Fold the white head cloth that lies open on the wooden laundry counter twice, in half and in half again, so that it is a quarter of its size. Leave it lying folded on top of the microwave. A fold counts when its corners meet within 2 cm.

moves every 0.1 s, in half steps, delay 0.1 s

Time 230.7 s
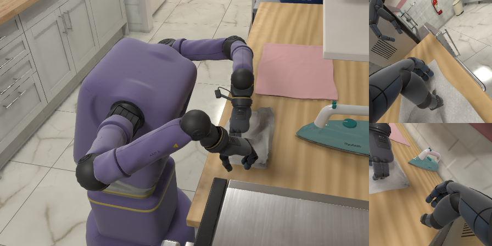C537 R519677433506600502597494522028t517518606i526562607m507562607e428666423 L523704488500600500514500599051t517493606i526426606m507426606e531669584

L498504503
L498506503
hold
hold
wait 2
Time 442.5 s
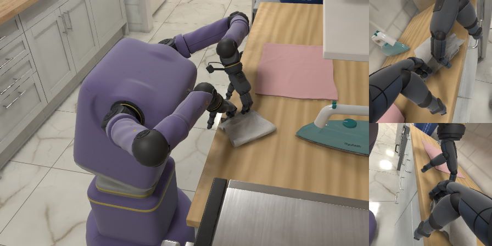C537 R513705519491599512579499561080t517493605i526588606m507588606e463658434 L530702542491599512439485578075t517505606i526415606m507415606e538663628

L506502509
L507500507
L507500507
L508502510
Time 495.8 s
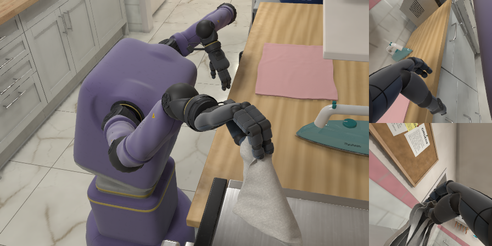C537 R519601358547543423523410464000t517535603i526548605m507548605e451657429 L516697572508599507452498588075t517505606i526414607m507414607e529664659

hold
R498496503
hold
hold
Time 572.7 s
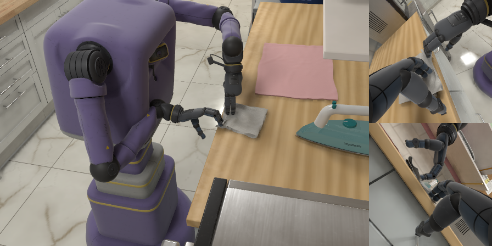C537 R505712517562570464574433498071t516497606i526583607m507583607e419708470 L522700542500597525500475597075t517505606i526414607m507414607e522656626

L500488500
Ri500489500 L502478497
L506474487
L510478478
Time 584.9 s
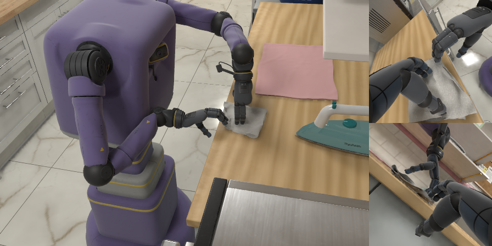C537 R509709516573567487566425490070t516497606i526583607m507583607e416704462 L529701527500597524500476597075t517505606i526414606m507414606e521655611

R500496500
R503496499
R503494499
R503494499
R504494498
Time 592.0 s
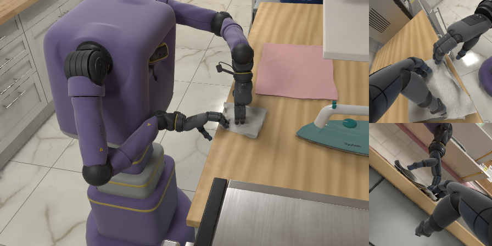C537 R509713515573567487566425490071t516497606i526584607m507584607e415705463 L529701527500597524500476597075t517505606i526414606m507414606e521655611

R493500503 Lm500500501
R492500505
hold
Ri500495501
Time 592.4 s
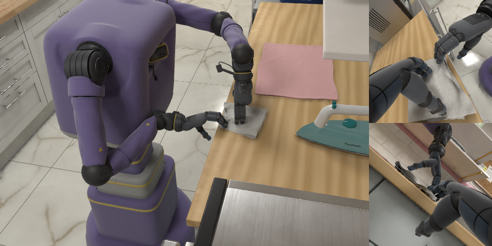C537 R508713516574566487566425490071t516497606i526584606m507584606e414705463 L529701527500597524500476597075t517505606i526415607m507415607e521655611

hold
Li500499500
Lm500499500
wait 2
Ri500494500 L498498503
L499492502i500499499m500499499
L498488499
L497484493
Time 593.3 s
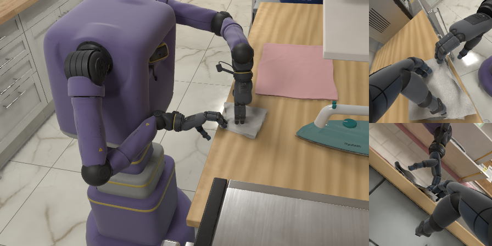C537 R508713516574566487566425490070t516497606i526583606m507583606e414705463 L529700527500597525500475597075t517505606i526414606m507414606e521655611

L494486487i500501500m500501500
L493492481
L494498480
L496502481
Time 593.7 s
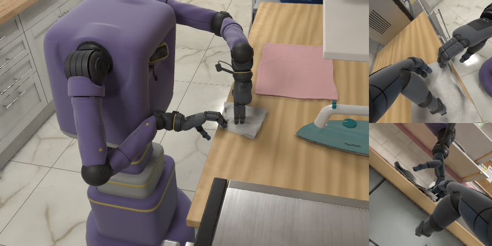C537 R508713516574566487566425490070t516497606i526583606m507583606e414705463 L528698523500597525500475597075t517505606i526415606m507415606e521654607

L496506488
Ri500495501 L498510496
L497510501
L499506502
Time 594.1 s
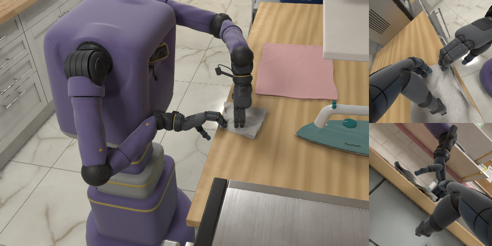C537 R508713516574566487566425490070t516497606i526583606m507583606e414705463 L528700521500597525500475597075t517505606i526415606m507415606e520655605

L499502502
hold
hold
Lm500499501
Li500499501
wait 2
L498502503
Li500498500m500498500
hold
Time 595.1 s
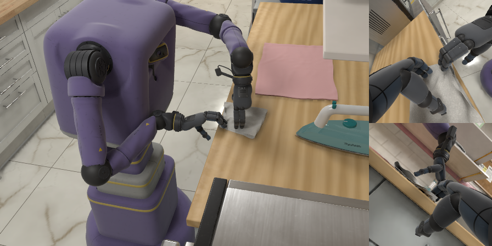C537 R508713516574566487566425490070t516497606i526583607m507583607e414705463 L528701521500597524499476597075t517505606i526414607m507414607e520655605

hold
Li500498499m500498499
hold
L498504503
L498504503
Li500499500
Lm500499500
hold
hold
Ri500495500
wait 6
L498506503m500499501
Li500499501
L498506503
hold
Ri500496501
hold
hold
Li500498499m500498499
R497500501
R496500502
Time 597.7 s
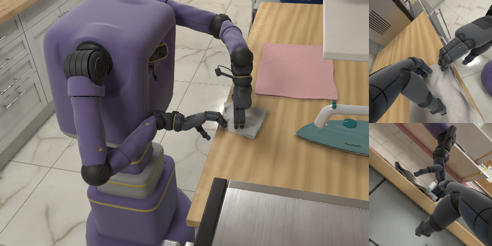C537 R508713516574566487566425490071t516497606i526583607m507583607e414705463 L528701521500597524499476597074t517505606i526415607m507415607e520655606

R496500502
R493500503
R492500505
R492500505i500495500
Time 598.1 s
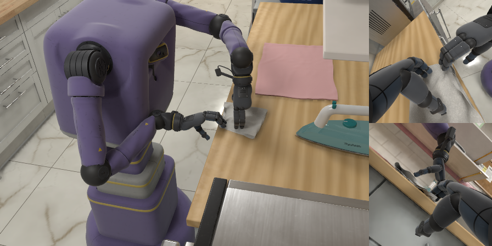C537 R507713516574566487566425490071t516497606i526583607m507583607e414705463 L528701521500597524499476597075t517505606i526415606m507415606e520656606

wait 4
Li500498501m500498501
hold
hold
Rm500501500 Li500498500m500498500
hold
R497500501
R494500501
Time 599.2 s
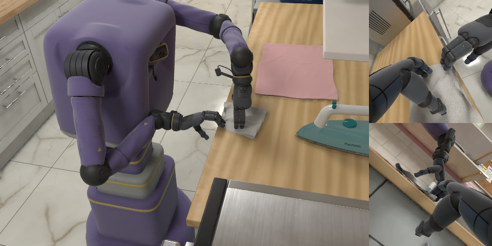C537 R506713517574566487566425490070t516497606i526583606m507583606e413705463 L528701521500597524499476597075t517505606i526415607m507415607e520655606

R493500503
hold
R495500504 Li500498499m500498499
R493500503i500496501
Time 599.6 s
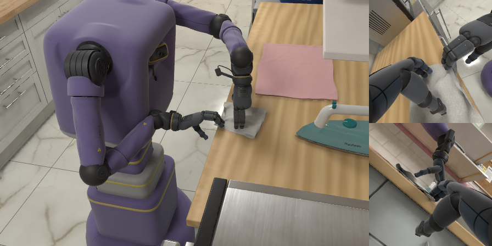C537 R506713517574566487566425490070t516497606i526583606m507583606e413705464 L528701521500597524499476597075t517505606i526415607m507415607e520655606

hold
hold
Lm500498500
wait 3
R497502501
R496504502i500495500 Li500498501m500498501
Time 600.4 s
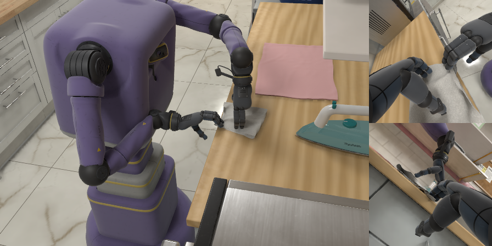C537 R505713517574567487566425490071t516497606i526583607m507583607e412705464 L528701521500597524499476597075t517505606i526414606m507414606e520656606

R496506502
R497508501e505498496
R497506501501500503500m500498500
hold
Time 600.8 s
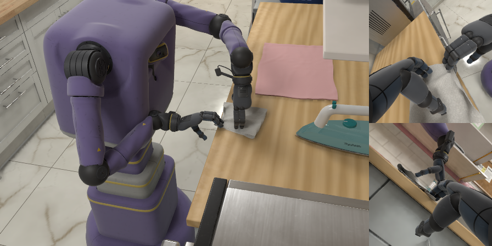C537 R505713517574566487565425490073t516497606i526585606m507585606e412705463 L528701521500597524499476597075t517505606i526415607m507415607e520655606

Ri500492501
Ri500491501m500496501
hold
Ri500490501m500495501 Li500498499m500498499
Ri500490500m500495500
Ri500490500m500495500
Ri500489500m500494500
hold
R497498501
R497492501
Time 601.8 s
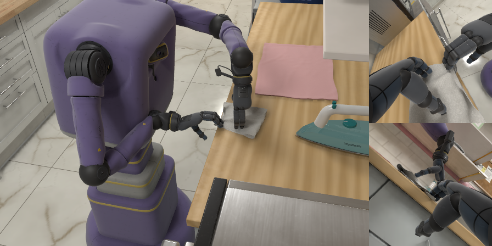C537 R505713517574566487566425489071t516497606i526584606m507584606e413705463 L528701521500597524500476597075t517505606i526414606m507414606e520656606

R497484501
R494480501
R489482502i500497500m500502500
R484488506i500504500m500505500 Li500498501m500498501
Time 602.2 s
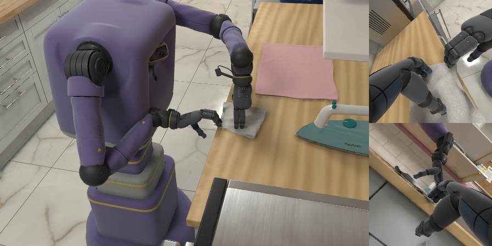C537 R504710517573567487566426489064t516497606i526577607m507577607e413705463 L528701521500597524499476597075t517505606i526414606m507415606e520656606

R481492507i500505500m500506500
R481494507i500505500
R482498505
R481504504
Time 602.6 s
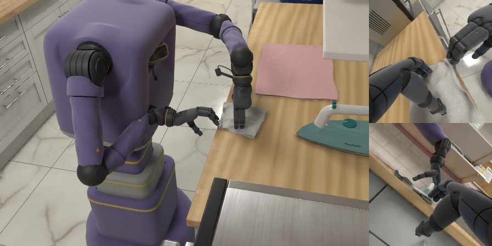C537 R501709518573567487566426489069t516497606i526582607m507582607e411705463 L528701521500597524499476597075t517505606i526415607m507415607e520655606

R480508506
R481508507
R488510504 Li500498499m500498499
R492514502
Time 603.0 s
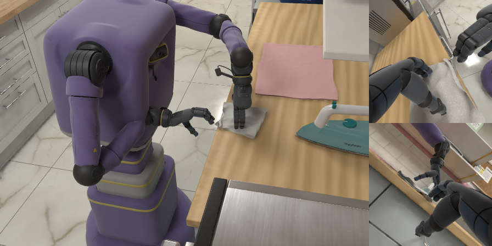C537 R497710520573567487566426489070t516497606i526583607m507583607e408705464 L528701521500597524499476597075t517505606i526415607m507415607e520655606

R494516501e500498496
R494514501
hold
hold
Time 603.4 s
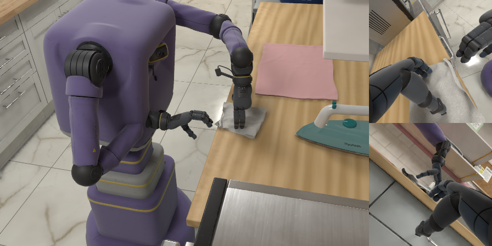C537 R495714520573567487566426489070t516497606i526583607m507583607e407705463 L528701521500597524499476597075t517505606i526414606m507414606e520656606

R499498502
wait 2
R503500502
R506502502
R509502501 Li500498501m500498501
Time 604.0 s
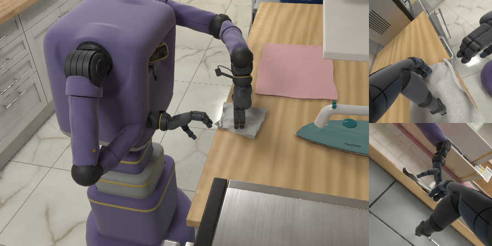C537 R496715520573567487566426489070t516497606i526583607m507583607e407705464 L528701521500597524499476597075t517505606i526414606m507414606e520656606

R509502501
R507502500
R506500499 Lm500498500
R506498499
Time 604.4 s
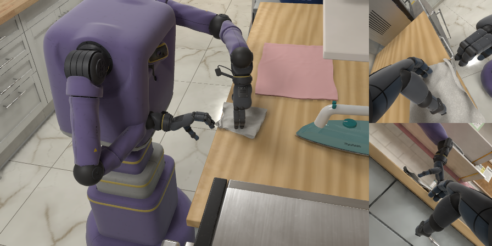C537 R498715520573567487566426490070t516497606i526583607m507583607e408705464 L528701521500597524499476597075t517505606i526415607m507415607e520655606

R507496500
R506494499 Li500498499
R503490499
R500488500 Lm500498499
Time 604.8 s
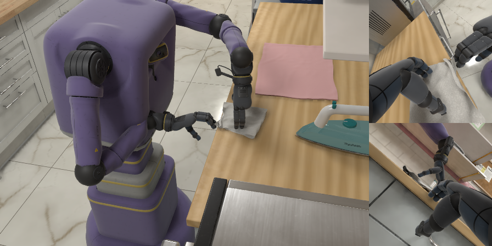C537 R499715519573567487566426489070t516497606i526583607m507583607e409705464 L528701521500597524499476597075t517505606i526415607m507415607e520656606

R500488500
R503488499
R503490499
R502490501
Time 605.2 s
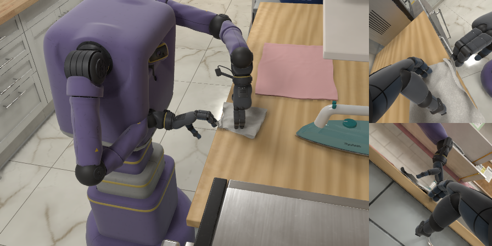C537 R500713519573567487566426489070t516497606i526583607m507583607e410705464 L528701521500597524499476597075t517505606i526414606m507414606e520656606

R502490501
R504492500
R506492499
R506492499
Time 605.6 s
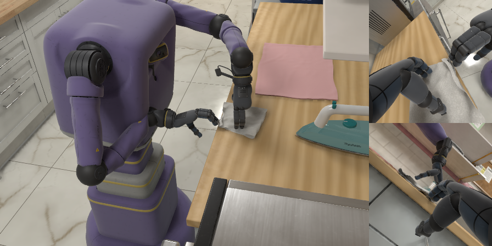C537 R501711519573567487566426489070t516497606i526583607m507583607e410705464 L528701521500597524499476597075t517505606i526414606m507414606e520656606

R506492499
R506494499 Lm500498501
R506496499 Li500499501
R506496499
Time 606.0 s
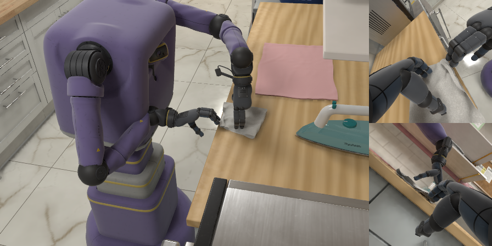C537 R502710519573567487566426489070t516497606i526583607m507583607e412705464 L528701521500597524499476597075t517505606i526414606m507414606e520656606

hold
Lm500498500
Li500498500
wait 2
R494498501 Li500498499
R493498503 Lm500498499
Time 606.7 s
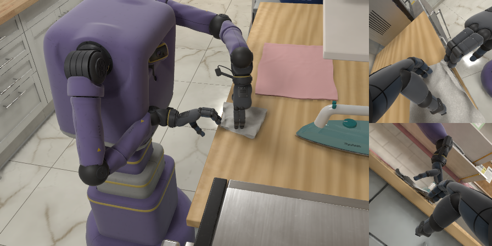C537 R503710518573567487566426489070t516497606i526583607m507583607e412705464 L528701521500597524499476597075t517505606i526415607m507415607e520656606

R493498503
R493498503
R494496501
R499494502
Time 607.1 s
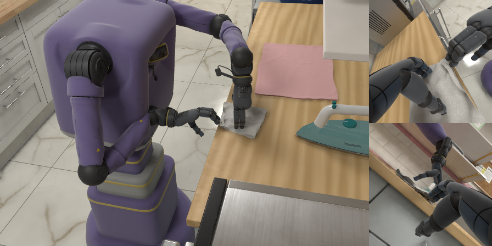C537 R502710519573567487566426489070t516497606i526583607m507583607e411705464 L528701521500597524499476597075t517505606i526414606m507415606e520656606

R502494501
R502492501
R503494499
R506496499
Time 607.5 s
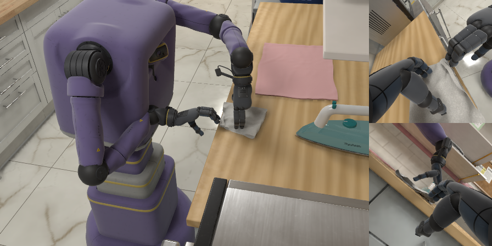C537 R502709519573567487566426489070t516497606i526583607m507583607e412706464 L528701521500597524499476597075t517505606i526414606m507414606e520656606

R506496499
R506496499e512498496 Li500498501m500498501
R504498500
R503502499
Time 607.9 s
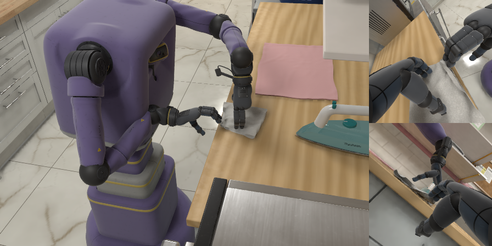C537 R504709518573567487566426489070t516497606i526583607m507583607e413705464 L528701521500597524499476597075t517505606i526414606m507414606e520656606

R502502501 Li500498500
R503502499
hold
hold
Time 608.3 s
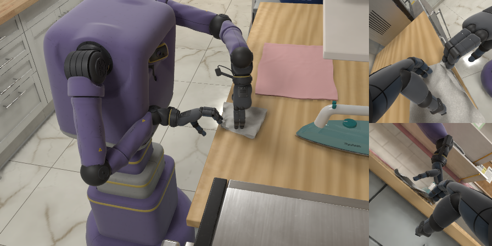C537 R505710518573567487566426490070t516497606i526583607m507583607e414705464 L528701521500597524499476597075t517505606i526415607m507415607e520656606

Lm500498499
Li500498499
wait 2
R499496502
R502494501
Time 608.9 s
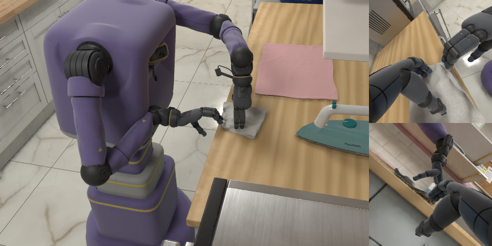C537 R505710518573567487566426490070t516497606i526583607m507583607e414705464 L528701521500597524499476597075t517505606i526414606m507414606e520656606

R503492502
R503492502
R504494500
R504498500
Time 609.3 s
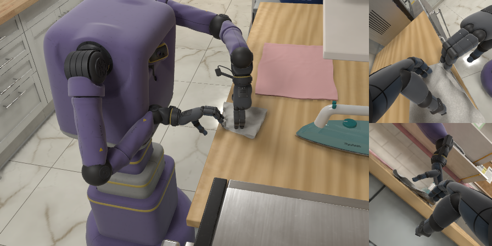C537 R505708518573567487566426489070t516497606i526583607m507583607e414705464 L528701521500597524499476597075t517505606i526414606m507414606e520656606

R507498500
R507498500 Li500499501m500498501
R504500500
R502502501
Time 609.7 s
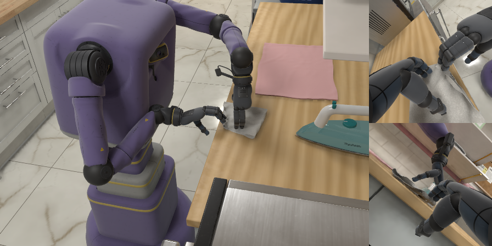C537 R507709518573567487566426490070t516497606i526583607m507583607e416706464 L528701521500597524499476597075t517505606i526415607m507415607e520656606

R502504501 Lm500498500
R502504501
R500504500
R497504501
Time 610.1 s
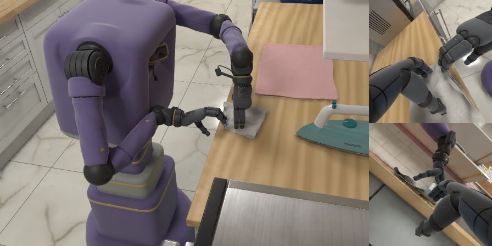C537 R508710518573567487566426490070t516497606i526583607m507583607e416706464 L528701521500597524499476597075t517505606i526415607m507415607e520656606

R497506501
R496506502 Li500498499
R496506502
R496506502 Lm500498499
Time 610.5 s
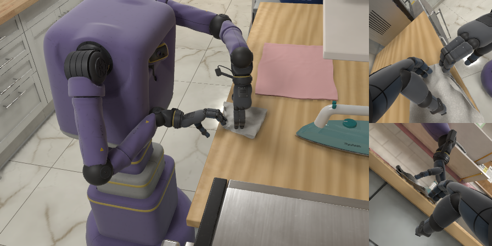C537 R507711518573567487566426489071t516497606i526583607m507583607e415706465 L528701521500597524499476597075t517505606i526415607m507415607e520656606

hold
hold
Lm500498500
Ri500499500
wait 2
R497500501
R497502501 Li500498501
R497502501 Lm500498501
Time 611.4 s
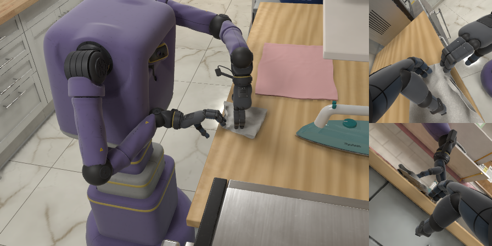C537 R507712518573567487566426489071t516497606i526583606m507583606e414706465 L528701521500597524499476597075t517505606i526414606m507414606e520656606

R496500502
R494500501m500499500
R493500503
R493498503
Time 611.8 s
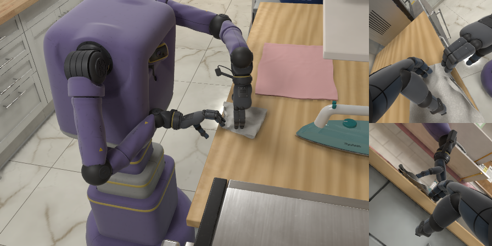C537 R506713518573567487566426490071t516497606i526583606m507583606e414706465 L528701521500597524499476597075t517505606i526415607m507415607e520656606

R493498503i500499500
R494498501
R494498501 Li500498499
Lm500498499
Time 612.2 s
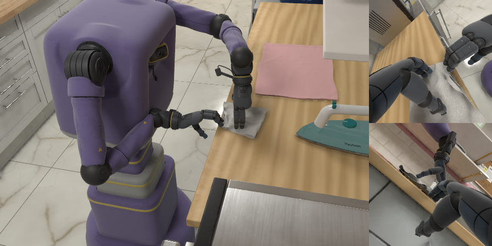C537 R505713519573567487566426490070t516497606i526583606m507583606e413706465 L528701521500597524499476597075t517505606i526415607m507415607e520656606

hold
hold
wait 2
R499492502
R499488502 Li500499500
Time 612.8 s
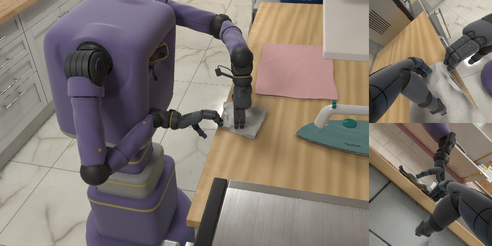C537 R505713519573567487566426490070t516497606i526583606m507583606e413706465 L528701521500597524499476597075t517505606i526414606m507414606e520656606

R499488502
R499488502
R501488503e509498496
R501490503 Li500499501m500498501
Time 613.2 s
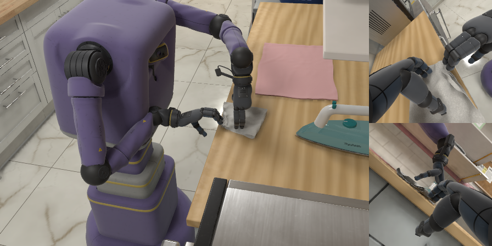C537 R505710519573567487566426490070t516497606i526583606m507583606e413706465 L528701521500597524499476597075t517505606i526414606m507414606e520656606

R502490501
R503488502
R506490502
R507496500
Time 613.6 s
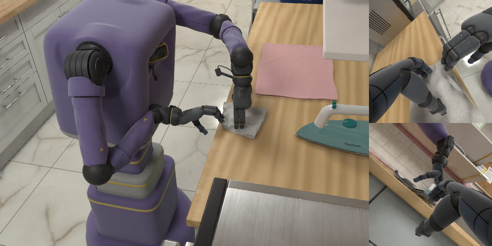C537 R506708519573567487566426489070t516497606i526583606m507583606e415706465 L528701521500597524499476597075t517505606i526415607m507415607e520656606

R508498498
R508496498
R508498498 Li500498499
R507500500 Lm500498499
